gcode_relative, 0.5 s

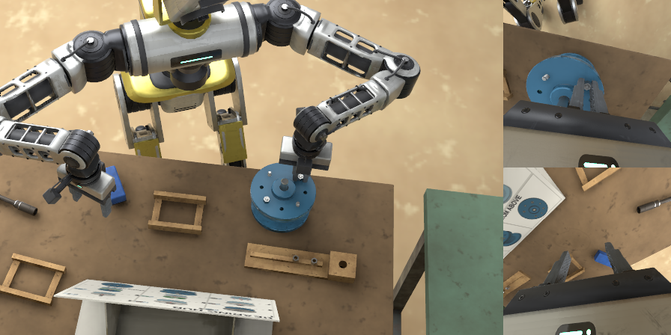R 362 -294 961, 0 0 -100, -72 -70 0, 65. L 371 181 893, -1 0 -100, 41 91 -1, 12. Base. Camera 1249 -288 2466, -50 20 -84, 28 96 6

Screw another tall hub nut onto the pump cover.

T2 G91 G1 X0.0 Y0.0 Z0.0 A0.0 B0.0 C1.0 S27.1
